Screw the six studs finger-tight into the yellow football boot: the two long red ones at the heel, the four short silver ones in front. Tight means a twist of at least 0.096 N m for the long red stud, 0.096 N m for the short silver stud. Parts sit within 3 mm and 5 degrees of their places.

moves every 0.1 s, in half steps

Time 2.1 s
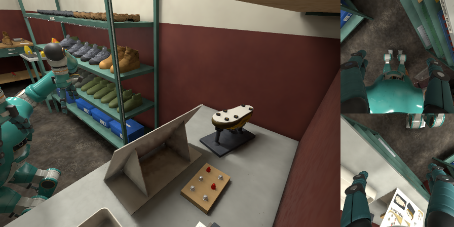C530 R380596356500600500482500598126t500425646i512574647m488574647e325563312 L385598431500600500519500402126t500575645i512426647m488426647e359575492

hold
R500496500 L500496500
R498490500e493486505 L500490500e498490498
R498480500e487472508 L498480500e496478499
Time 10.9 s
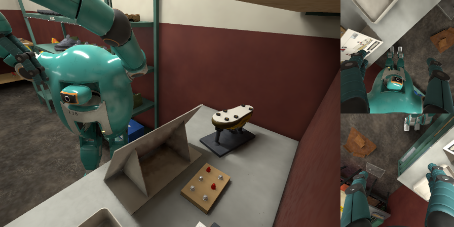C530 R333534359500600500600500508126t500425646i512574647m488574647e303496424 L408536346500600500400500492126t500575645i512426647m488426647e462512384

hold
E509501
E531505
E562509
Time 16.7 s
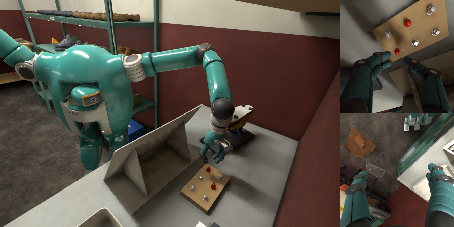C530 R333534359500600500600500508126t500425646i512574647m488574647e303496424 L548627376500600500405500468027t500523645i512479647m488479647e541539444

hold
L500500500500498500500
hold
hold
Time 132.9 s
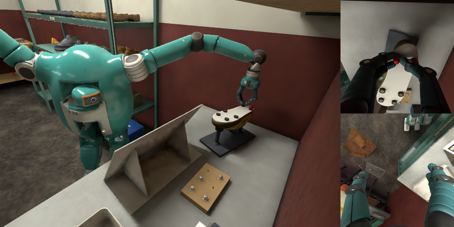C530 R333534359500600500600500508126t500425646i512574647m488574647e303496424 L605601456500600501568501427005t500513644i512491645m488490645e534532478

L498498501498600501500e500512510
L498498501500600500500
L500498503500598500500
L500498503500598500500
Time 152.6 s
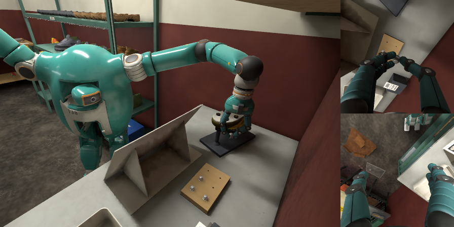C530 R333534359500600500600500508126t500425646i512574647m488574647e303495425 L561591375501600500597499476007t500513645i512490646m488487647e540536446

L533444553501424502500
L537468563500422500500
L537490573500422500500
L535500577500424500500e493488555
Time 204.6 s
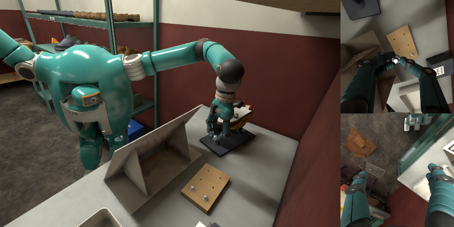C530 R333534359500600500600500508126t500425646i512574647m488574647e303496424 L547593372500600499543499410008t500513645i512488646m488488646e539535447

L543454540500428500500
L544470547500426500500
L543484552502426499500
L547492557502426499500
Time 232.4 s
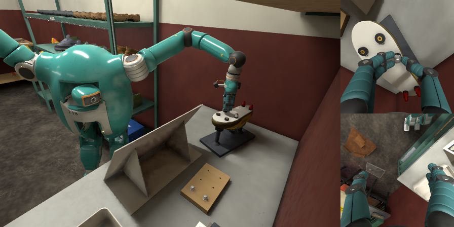C530 R333534359500600500600500508126t500425646i512574647m488574647e303496424 L575601439500600500504500600014t500518645i512486647m488487647e525529493

Lt500480492i500513495m500513495
Lt500476489i500516493m500517493
L500498497500510500500i500512495m500516493
L500498497500530500500t500479489i500512494m500516492
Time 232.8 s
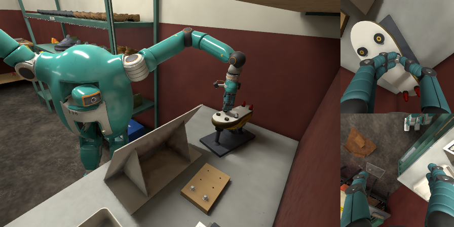C530 R333534359500600500600500508126t500425646i512574647m488574647e303496424 L575601440500600500507500600005t500513645i512492645m488490646e525529493

L500498497500556500500
L500498497500582500500e504516505
L499498496500596500500
L499498496500602500500e502516506
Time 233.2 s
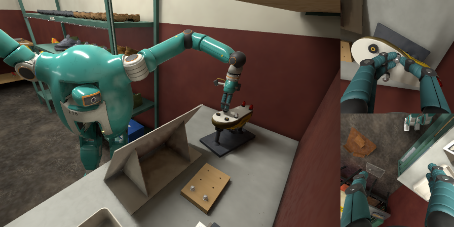C530 R333534359500600500600500508126t500425646i512574647m488574647e303496424 L575601440500600500559500581005t500513645i512492644m488490646e525531494

L499496496500604500500
L497496497500604500500e502514506
L497496497500604500500
L497496497500604500500e502514506
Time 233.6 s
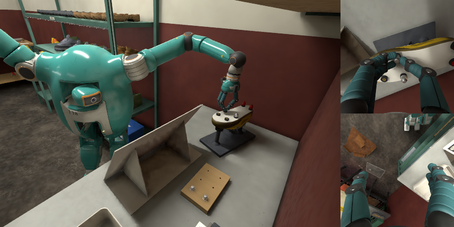C530 R333534359500600500600500508126t500425646i512574647m488574647e303496424 L575601440500600501599500515005t500513645i512492644m488490646e526534495

L496496498500602500500
L496496498498604501500e501514507
L496498498498604501500
L496496498500604500500e499514506
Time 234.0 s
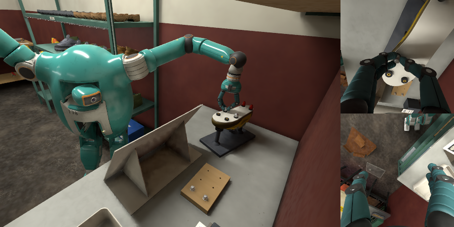C530 R333534359500600500600500508126t500425646i512574647m488574647e303496425 L575601439500600500582500442005t500513645i512492644m488490646e527537496

L494496499500604500500
L494498499500604500500e499512506
L496496501500604500500
L496496501498604501500e501512504
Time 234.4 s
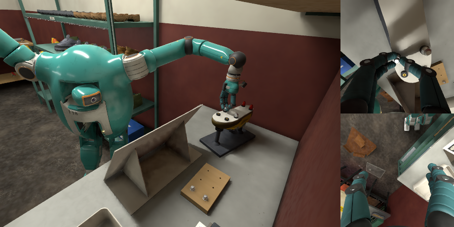C530 R333534359500600500600500508126t500425646i512574647m488574647e303496424 L575601439501600501526501403005t500513645i512492644m488490646e527539496

L496498501498602501500
L498498501500602500500e501512504
L498498501500604500500
L498498501500604500500e500512503
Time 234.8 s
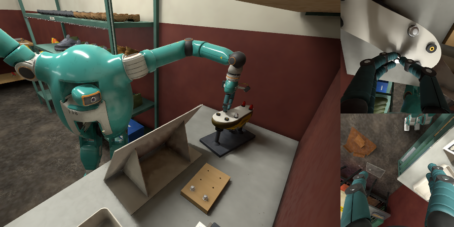C530 R333534359500600500600500508126t500425646i512574647m488574647e303495425 L575601439500600500442500418004t500513644i512492644m488490646e527541497

L498498501500602500500
L498498501500602500500e500512503
L498498501498602501500
L501498502498602501500e501510502
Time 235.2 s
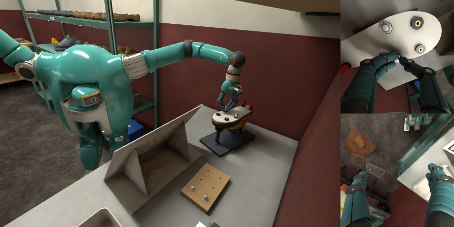C530 R333534359500600500600500508126t500425646i512574647m488574647e303496424 L575601439500600500401500483004t500512644i512492644m488490646e527543497

L501498502500602500500
L500498500500602500500e503508500
L500498500500578500500
L500498500500536500500
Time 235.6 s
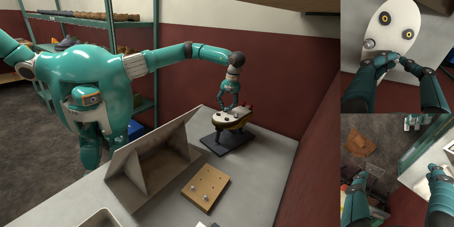C530 R333534359500600500600500508126t500425646i512574647m488574647e303495425 L575601440500600500414500551004t500512644i512492644m488490646e528545498

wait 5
L502496499
hold
hold
L500500500
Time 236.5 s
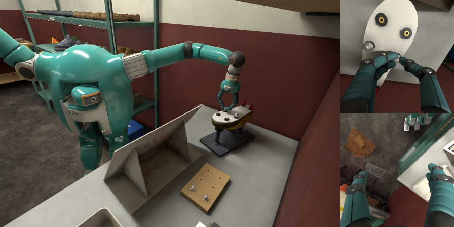C530 R333534359500600500600500508126t500425646i512574647m488574647e303495425 L575601440500600500416500554004t500512644i512493644m488490646e528545498

hold
hold
hold
L502496499500496500500t500487495i500507498m500511496
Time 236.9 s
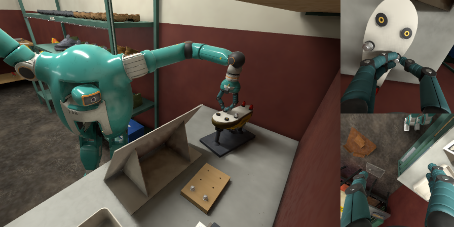C530 R333534359500600500600500508126t500425646i512574647m488574647e303495425 L575601440501600500416500554004t500512644i512493644m488490646e528545498

L502496496501490502500t500498499i500501499m500502499
L502496496498468501500t500501500i500499500m500499500
L502496499498444501500t500502500i500497500m500497500
L500496500500416500500t500502499i500496500m500496500e500496500
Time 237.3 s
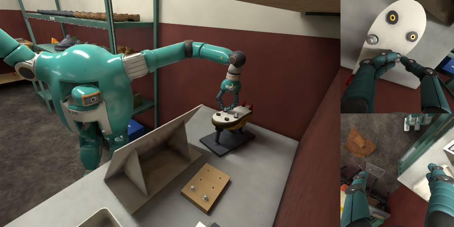C530 R333534359500600500600500508126t500425646i512574647m488574647e303495425 L575601439500600500403500525009t500516645i512491644m488488646e528544497

L499498498500394500500t500505500i500492501m500492500
L500500500500386500500t500507500i500490502m500492501e499494498
L498500501500386500500t500505501i500491502
L500500500500386500500m500496500e499492498
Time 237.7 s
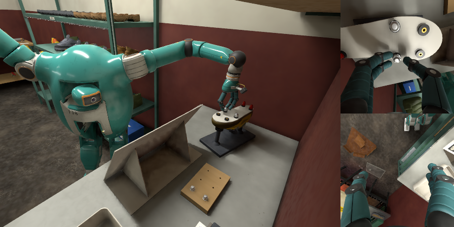C530 R333534359500600500600500508126t500425646i512574647m488574647e303496424 L575600439500600500418500442024t500522645i512482646m488481647e527542497

L500500500500386500500i500497501m500498500
L500500500500386500500e499490498
L500500500500386500500
L500500500500386500500i500499500e499492498
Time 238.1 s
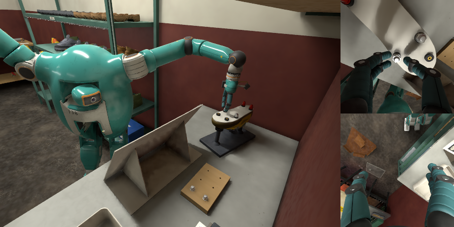C530 R333534359500600500600500508126t500425646i512574647m488574647e303496424 L575600439500600500492500400025t500522646i512480646m488479646e527539497

L498500501500386500500
L498500501500386500500e499490498
L500500500500386500500
L502500499500386500500e499488496
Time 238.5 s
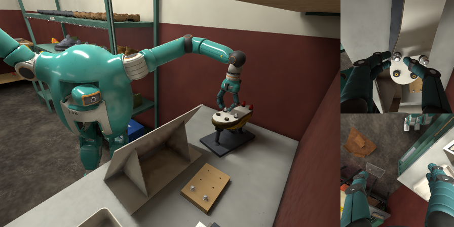C530 R333534359500600500600500508126t500425646i512574647m488574647e303495425 L575600439500600500571500430026t500522646i512479646m488479646e527537496

L503500500500386500500
L503500500500386500500e499488496
L500498500500386500500
L498500501500386500500e499488496
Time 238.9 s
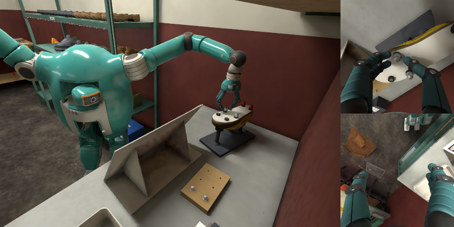C530 R333534359500600500600500508126t500425646i512574647m488574647e303495425 L575600439500600500599500510026t500522646i512479646m488479646e526534495

L500502500500386500500
L499500498500386500500e499486496
L500500500500386500500
L501500502500386500500e498486494
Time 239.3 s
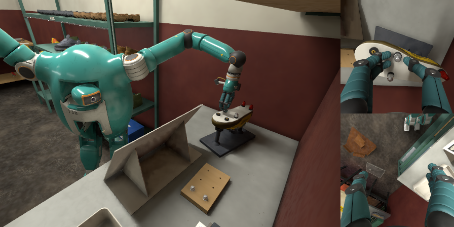C530 R333534359500600500600500508126t500425646i512574647m488574647e303495425 L575600439500600500556500583026t500522646i512479646m488479646e526530494

L500500500500390500500
L500500500500418500500
L500502500500452500500e499498498
L503502500500478500500
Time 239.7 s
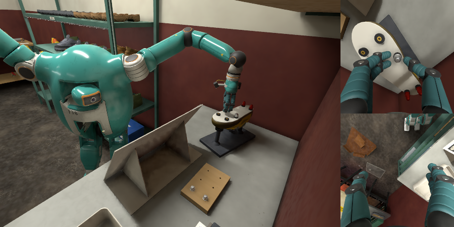C530 R333534359500600500600500508126t500425646i512574647m488574647e303496424 L575601439500600500508500600026t500522646i512479646m488479646e525528493

hold
hold
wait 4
L498502501
hold
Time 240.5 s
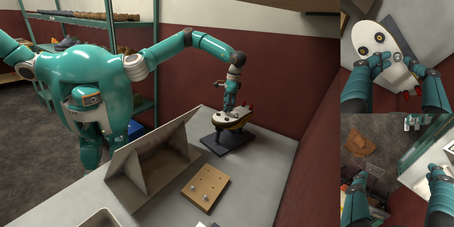C530 R333534359500600500600500508126t500425646i512574647m488574647e303496424 L575601439500600500505500600026t500522646i512479646m488479646e525528493

L500500500
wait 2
Lt500491500i500508500m500508500
Lt500497499i500501500m500501500
Lt500490496i500507498m500507498
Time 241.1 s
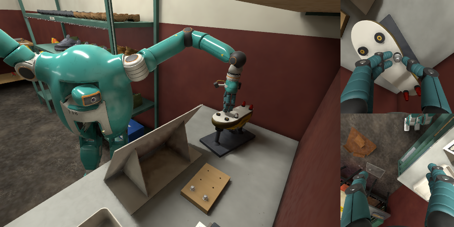C530 R333534359500600500600500508126t500425646i512574647m488574647e303496424 L575601439500600500505500600017t500517646i512483647m488483647e525528493

Lt500495500i500505500m500505500
Lt500499501i500504501m500504501
Lt500504501i500503501m500503501
Lt500501500m500501500
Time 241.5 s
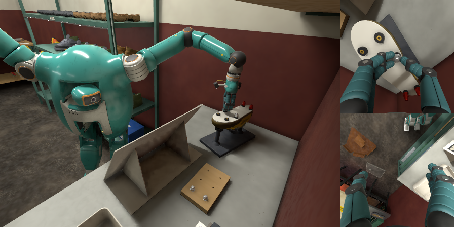C530 R333534359500600500600500508126t500425646i512574647m488574647e303496424 L575601440500600500505500600012t500516646i512487647m488487647e525528493

Lt500490496i500506497m500506497
Lt500480492i500512495m500513495
Lt500475488i500516492m500516492
Lt500478489m500513494
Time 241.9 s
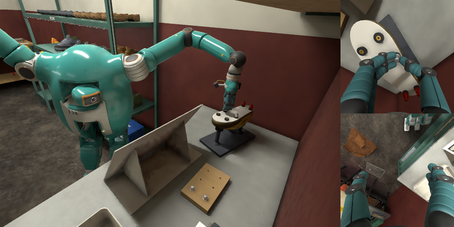C530 R333534359500600500600500508126t500425646i512574647m488574647e303496424 L575601440500600501505500600004t500512644i512490645m488492645e525528493

Li500515493
L499500496500510500500
L499498496500528500500
L499498496498556501500
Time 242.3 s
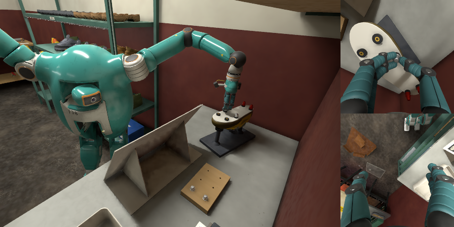C530 R333534359500600500600500508126t500425646i512574647m488574647e303496424 L575601440500600501515499599003t500512644i512491645m488493644e525528493

L497498497498588501500e504514507
L497498497498604501500
L497498497500610500500e504518507
L497500497500612500500
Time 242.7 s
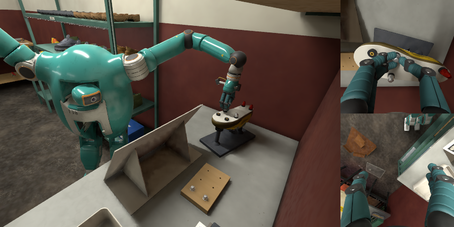C530 R333534359500600500600500508126t500425646i512574647m488574647e303495425 L576601440500600501577500564003t500512644i512491645m488493644e526532494

L497500497500610500500e502516506
L496500498500610500500
L494500499498610501500e502516506
L494500499501610502500
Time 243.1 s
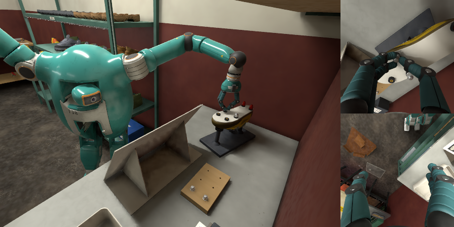C530 R333534359500600500600500508126t500425646i512574647m488574647e303495425 L575601439500600500599500485003t500512644i512491645m488493644e526535496

L496500501501610502500e503514503
L496500501500612500500
L497500503500612500500t500479489m500510496e499516506
L498500504500610500500
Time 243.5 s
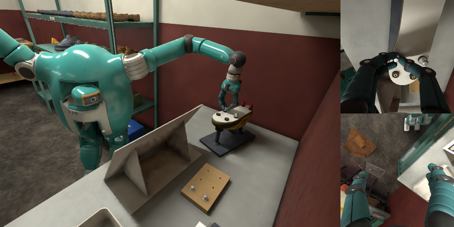C530 R333534359500600500600500508126t500425646i512574647m488574647e303495425 L575601439501600500555500417002t500511644i512491645m488493644e527538496

L498500504501610502500e501514504
L498500504501598502500
L498500504500576500500
L500500503500562500500e500508503
